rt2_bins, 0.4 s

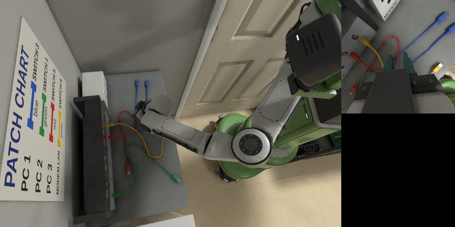R 846 88 74, 45 -24 -86, -48 -87 -1, 29. Base. Camera 779 457 919, -9 -41 -91, -99 -4 12

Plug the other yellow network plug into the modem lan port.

0 88 107 122 128 128 45 177 128 128 128
